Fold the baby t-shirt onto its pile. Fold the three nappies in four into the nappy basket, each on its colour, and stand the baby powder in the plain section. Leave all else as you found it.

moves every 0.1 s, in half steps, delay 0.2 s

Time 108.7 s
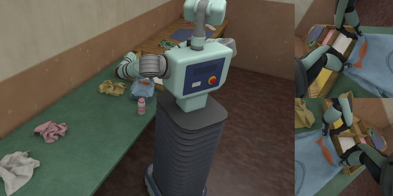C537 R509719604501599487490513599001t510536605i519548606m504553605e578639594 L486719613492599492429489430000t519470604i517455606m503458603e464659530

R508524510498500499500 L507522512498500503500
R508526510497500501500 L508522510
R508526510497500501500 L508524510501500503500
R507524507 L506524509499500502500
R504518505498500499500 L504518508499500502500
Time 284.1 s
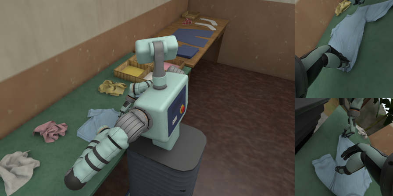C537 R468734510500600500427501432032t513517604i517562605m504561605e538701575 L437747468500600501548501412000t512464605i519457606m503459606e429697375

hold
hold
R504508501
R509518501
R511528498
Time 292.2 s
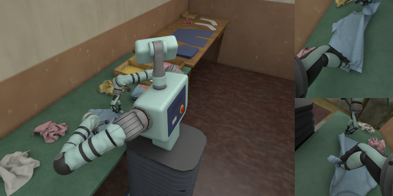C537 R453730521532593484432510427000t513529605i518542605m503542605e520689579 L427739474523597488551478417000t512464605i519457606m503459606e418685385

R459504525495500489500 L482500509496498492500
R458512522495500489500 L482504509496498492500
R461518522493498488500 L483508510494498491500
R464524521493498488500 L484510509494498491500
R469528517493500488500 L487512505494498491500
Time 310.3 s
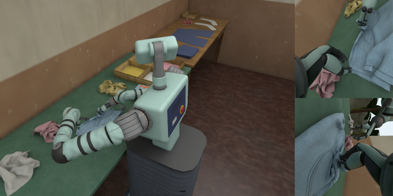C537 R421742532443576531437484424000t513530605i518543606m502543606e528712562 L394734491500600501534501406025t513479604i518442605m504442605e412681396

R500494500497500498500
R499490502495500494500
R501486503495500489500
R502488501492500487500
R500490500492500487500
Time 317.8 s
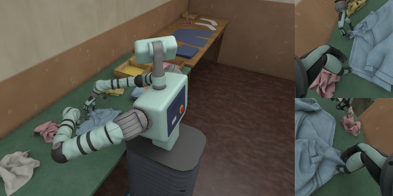C537 R401748543500600500417501444026t513520604i517559605m504559605e491693560 L394734491500600501534501406025t513479604i518442605m504442605e412681396

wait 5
R503480499500502500500 L507498500500502500500
R501464498 L510498500500504500500
R501456498498502499500 L513498499500508500500
R504454498498502499500 L517498500500512500500
R518462495500506500500 L521496497500514500500
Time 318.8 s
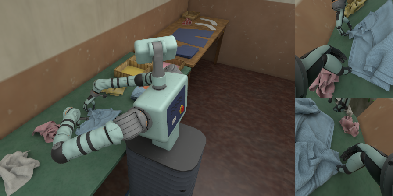C537 R400744543501600501416501445025t513520604i517558605m504558605e491692561 L395734491500600501532501405025t513479604i518442605m504442605e412681396

R534470489500510500500 L522496496499518502500
R552478485500512500500 L526498498500520500500
R565482484498512499500 L527498496500520500500
R567488483498512499500 L528496495500522500500
R567494480498512499500 L528496495500522500500
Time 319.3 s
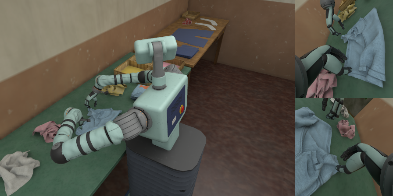C537 R407736541501600501413501451025t513520604i517558605m504558605e498690568 L400735491500600501518501402025t513479604i518442605m504442605e412681395

R562496480498512499500 L526496494500522500500
R557496481500512500500 L524498493500524500500
R555498477500512500500 L523498494498526499500
R553500476498512499500 L523498494498526499500
R551498475498512499500 L526496494500526500500
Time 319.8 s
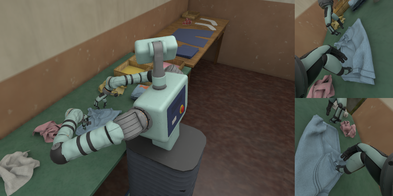C537 R424734536500600500408500462025t513520604i517558605m504558605e512692575 L407734490499600501496501400025t513479604i518442605m504442605e412680394

R549498475498512499500 L526496494501524498500
R538498480501510498500 L522498493501520498500
R525498485501506498500 L515498496500514500500
R513498492 L508496498
R505498496
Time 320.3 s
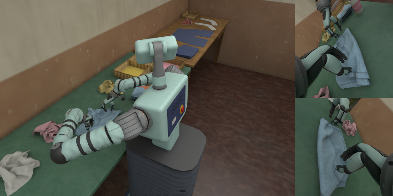C537 R437734530500600500404500473025t513520604i517558605m504558605e521695576 L413734488500600501474501404025t513479604i518442605m504442605e412680394

hold
hold
R499518497 L502518497
R497540498 L502538497
R497548498 L501546498500502500500
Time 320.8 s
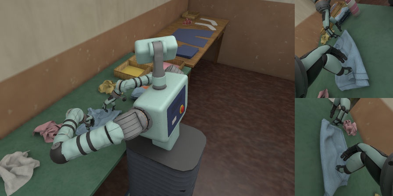C537 R438735529501600500404501474025t513520604i517558605m504558605e522695576 L414735488500600501471501404025t513479604i518442605m504442605e412680394

R497542498499500502500 L500542500
R498524499 L500524500
R500506500 L501506498
hold
hold
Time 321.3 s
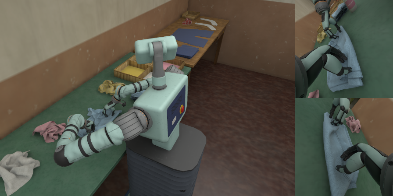C537 R437745528501600499404500473025t513520604i517558605m504558605e523700573 L414745488500600500470501405025t513479604i518442605m504442605e414686395

hold
R503500499 L500498500
L501500498
R501500498 L503502499
R501502498 L503502499
hold
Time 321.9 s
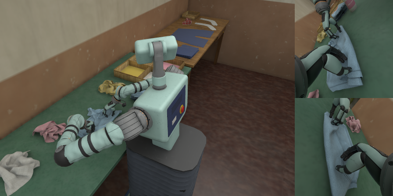C537 R437746529500600499404500473025t513520604i517558605m504558605e523700573 L414745488500600501470501405025t513479604i518442605m504442605e415686395

R503500499 L501500498
R503502499 L501502498
R501502498
R501500498 L503502499
R501500498t500506499i500497500m500498500
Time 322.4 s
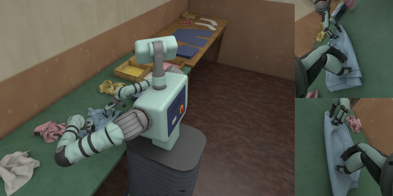C537 R437747528501600499404500473025t513520604i517558605m504558605e523701572 L414747488500600501470501405025t513479604i518442605m504442605e415686395

R501502498t501511498i500494499m500497499 L501502498
Rt501513497i500492498m500496499 Lt499500500
Rt501509498m500496499
R502498501t500502500i500499500m500498500
Rt499497501
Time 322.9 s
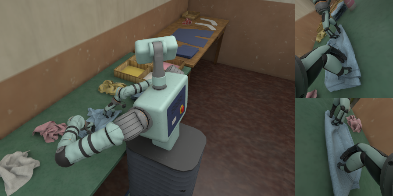C537 R437748528500600499404500473010t514530602i517552604m504555604e523701572 L414747488500600501470501405025t513479604i518442605m504442605e415687395

Rt499495502i500503502m500500501
Ri500502501
Rt499497501
Rt500501500i500498500m500498500 Lt500496500i500505500m500504500
R501500498t500506498i500495499m500497499 L502500501
Lt500495500i500505500m500505500
R503502499t500506499i500496499 L501500498t500496500i500506500m500505500
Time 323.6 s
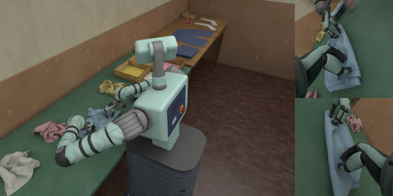C537 R437748528500600499404500473013t513528604i517553605m504554605e523701572 L414747488500600501470501405024t513479604i518443605m504442605e415687395

Rm500498500 Lt500495500i500506500m500505500
R501500498 L503500499t500495500i500506500m500505500
R501502498t500502500i500498500m500498500 Lt500495500i500507500m500505500
Rm500498500 Lt500494500i500507500m500505500
Rt500502499i500498500m500498500 Lt500493500i500508499m500505500
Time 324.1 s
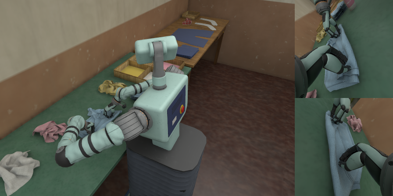C537 R437749528500600499404500474002t513534602i517548604m504550604e523702572 L414748488500600501470500405011t513474605i518451606m504450605e415687396

Rt501502499i500498499m500498500 Lt500493499i500508498m500505500
Rt501502499m500498500 L500502500t500491499i500507498m500505500
R502500501 Lt500497499m500506500
Rt500501500i500499500 L503500499i499503499m500506500
R502502501 Lt500491498i499506498m500503499
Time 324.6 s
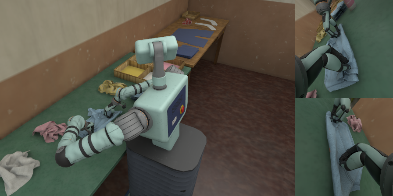C537 R437749528500600499404500473000t513536602i518546603m504548604e523702572 L414748488500600501470500404002t512471606i519457606m504456606e415687396

Lt501486496i498508497m500503497
Ri500499500 Lt501483495i498510496
Rt500502500
R502500501 Li499510496
Ri500499500
Ri500498499m500499500
Rt500502499
R503502499
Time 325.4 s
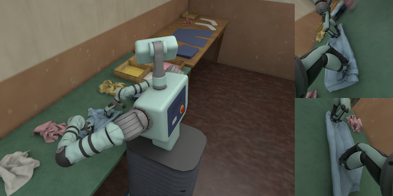C537 R437749528500600499404500473000t514538602i518545603m504546604e523702572 L414748488500600501470500405000t512470606i518457606m503458605e415687396

Ri500498500
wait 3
R504496501t501505498i499496499m500498500 L503498499t502481494i499512495m501504498
R506492499t502513494i499491496m500495499 L507492497t503473488i498518491m501507496
R507486497t503520489i499486493m500493497 L509486497t504466483i496522488m501510494
R509478497t503520490i499485493m500494497 L511482495500498500500t504466483i493521489
R509476497501500498500 L512478493i495522488
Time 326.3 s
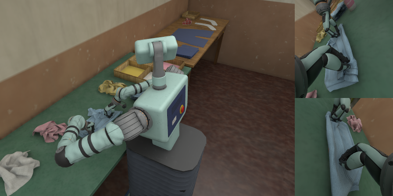C537 R438748528500600499404500473000t512539601i517545604m504544603e524702572 L415747488500600500470500404000t513468605i520458606m504461604e415687395

R508478496i501485493m501495498 L512478493t505467483m500507496
R501502498499500502500t501495504i501499501m500499502 L499502502
Rt501495504i500499501
Ri500497501m500498501
Rt502507497i499493497m501497498
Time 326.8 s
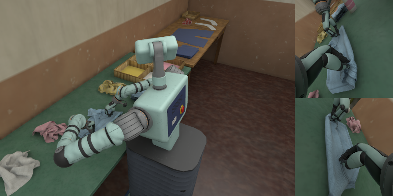C537 R439746528500600499404500474000t512539603i518545605m503544605e524700573 L416745487500600500471500404000t512468605i519458606m504463603e415685394

Rt503519491i498485493m501493496
Rt504527486i498481490m501490495 L502498497
Rt504526485i497481490
Rt504523487i496485492
Rm500490495
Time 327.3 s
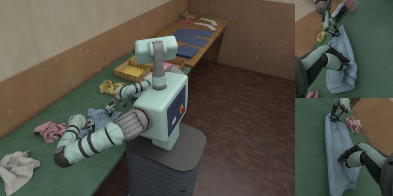C537 R439746528500600499404500474000t512543602i519539604m504542605e524701573 L416745487500600500471500404000t512468605i519458606m505463603e415686394

R500496500500498500500t504518490i498489494m500493496
R498492499500494500500t502501498i500503500m500505500
R498490499500488500500t502483503i500518502m499515501
R499488497501484498500t501472503i500520502m499519502
R498488499500482500500t501473503i500516501m500514501
R498492499500482500500i500512500m500510500
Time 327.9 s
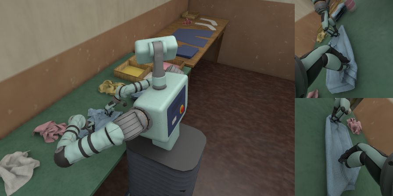C537 R438745528500600499405500469000t511542601i518543604m504546605e523699574 L416745487500600500471500404000t512468605i519457606m505463603e415686394

R498494499500480500500m500504499
R500496500500480500500
R500498500500482500500
R497498501500482500500
R497500501500480500500
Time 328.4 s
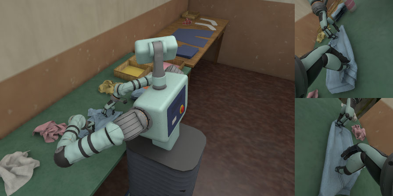C537 R437744528501600500412501452034t512516604i518563605m503563606e521695576 L416745487500600500471500404000t512468605i519457606m505463603e415686394

R498504499500480500500
R499504497500484500500
R499502497500488500500
R500502500
R502500501500498500500
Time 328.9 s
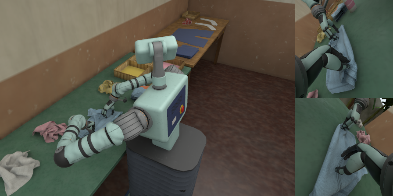C537 R436745528501600500422501438035t512515604i518564605m503563605e518693576 L416745487500600500471500404000t512468605i519457606m505463603e415686394

hold
R501496498
hold
R501498498
R503500499
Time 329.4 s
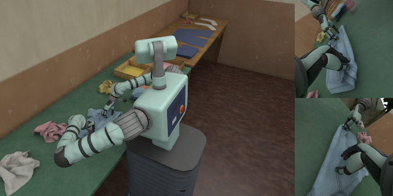C537 R436745528501600500424501435035t512515604i518564605m503563605e518693576 L416745487500600500471500404000t512468605i519457606m505463603e415686394

R503502499
R501502498
R501502498
R503502499
R503502499
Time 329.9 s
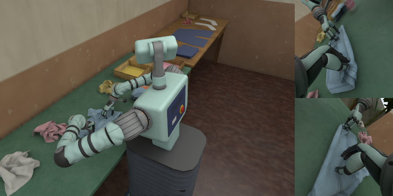C537 R436746528501600500424501435035t512515604i518564605m503563605e518693576 L416745487500600500471500404000t512468605i519457606m505463603e415686394

R501502498
R501502498
R501502498
hold
R503498499
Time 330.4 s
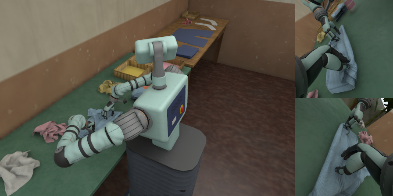C537 R436748528501600500424501435035t512515604i518564605m503563605e518694576 L416745487500600500471500404000t512468605i519457606m505463603e415686394

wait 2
R501498498t500504500i499497500m500497500
R501500498t500506500i499495500m500495500
Ri500495500m500495500
R501502498t500505500i500494500m500495500
Rt500504500i500494500m500495500
Rt500504500i500494500m500495500
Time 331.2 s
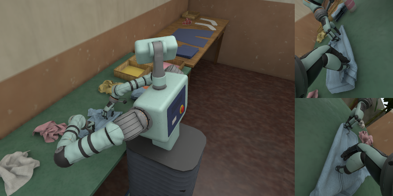C537 R436748528501600500424501435027t512520604i517560606m503559605e518694576 L416745487500600500471500404000t512468605i519457606m505463603e415686394

R502502501t500504500i500493500m500495500
Rt500504500i500493500m500494500
Rt500505500i500493499m500495500
Rt500505500i500492499m500494500
Rt500506500i500492499m500494500
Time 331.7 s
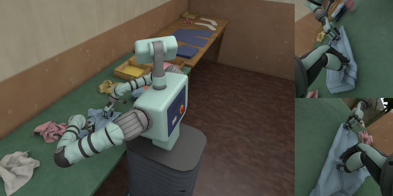C537 R436748528501600500424500435017t512524605i518554606m503553606e518695575 L416745487500600500471500404000t512468605i519457606m505463603e415686394

Rt500506500m500494500
Rt500507499i500493499m500494499
Rt501508499i500493499m500494499
Rt501508499i500493498m500494499
Rt501505499i499493498m500494499
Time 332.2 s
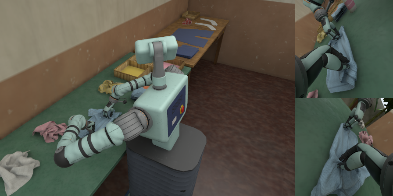C537 R436748528501600500424500435005t512528605i518546606m503546606e518695575 L416745487500600500471500404000t512468605i519457606m505463603e415686394

Ri499497499m500497499
Rt501509497i499495498
Rt502514496i499492497m501496498
R504500501
Rt502514496
R503502499
hold
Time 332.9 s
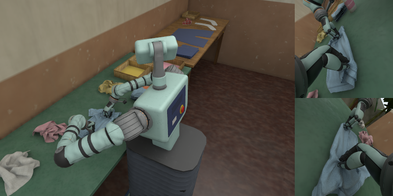C537 R436748528501600500424501435000t512531605i518543606m504543606e518694576 L416745487500600500471500404000t512468605i519457606m505463603e415686394

hold
R503496499t503520492i498487494m500493496 L504494498
R506492499t504529486i497481490m500489494 L507490497
R508486496t505532483i497479489 L511488495
R511482495m500489494 L515486493
R511480495i496480489 L516484491
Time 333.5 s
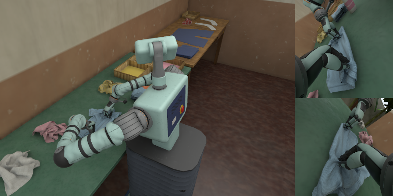C537 R437747528501600500424501435000t512533605i519541605m506542605e518694576 L417744487500600500471500404000t512468605i519457606m505463603e415685394

R509480497500498500500 L513484492
R509484497t505531484i497479489 L511488495
R507488497 L508490496
hold
hold
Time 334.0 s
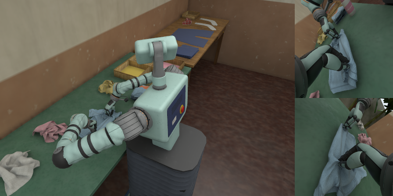C537 R439743527501600500424501435000t511533605i518542605m504542605e519692577 L420741485500600501471500404000t512468605i519457606m505463603e415684392

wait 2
R503500499 L504502498
R506502499 L507506497
R507504500 L505508496
R509506501 L506510495500502500500
R509508501500502500500 L507512493
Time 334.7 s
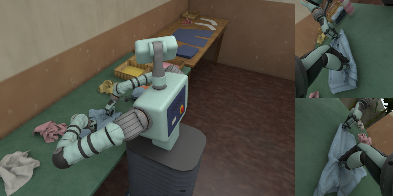C537 R439744527501600500424501435000t511533605i518541605m504542605e520692578 L420742485500600500471500404000t512468605i519457606m505463603e415684391

R507508500 L507512493
R507506500 L506510495
R506504499 L506506495
hold
hold
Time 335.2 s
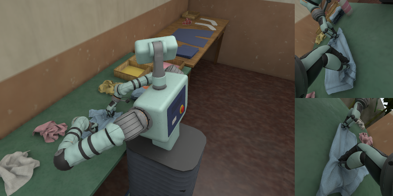C537 R441746527501600500424500435000t511533605i518541605m504542605e522693577 L422745484500600501470500404000t512468605i519457606m505463603e416686390

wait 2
Rt505528486i497483491m500492495 Lt504471486i496519490m500503498
Rt503511495i499498498m499503499 Lt502488494i498502498m499491501
Rt502491500i500515501m499516501 Lt501509499i499486500m499481502
Rt501483500i500518501m500520501 Lt501518500i499486500m499478503
Rt502480500i499518499m500518499 Lt501522501i499483499m499480502
Rt500487500i499512499m500509499 Lt500514500i499489499
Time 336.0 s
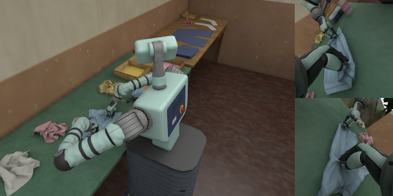C537 R441747527501600500424501435000t511534604i518545606m503546605e522693577 L422746483500600500470500404000t512465604i518452606m504456603e416686390

Rt500495500i499505499 Lt500505500i500494500m500495500
Ri500502500 Li500499500m500499500
Lt500499500
hold
hold
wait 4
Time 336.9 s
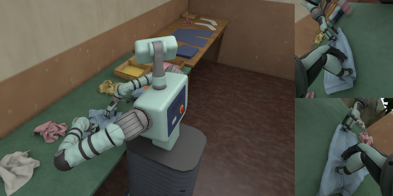C537 R441747527501600500424501435034t513516605i518563605m503563605e522693577 L422746483500600500470500405034t513484604i518437605m504437605e416686390

hold
R503480499 L502482497
R503464499 L501466496
R503456499 L499458494500498500500
R501456498502504501500 L498458496500494500500
R497466501500510500500 L495466497500490500500
R489476505500516500500 L491476499500486500500
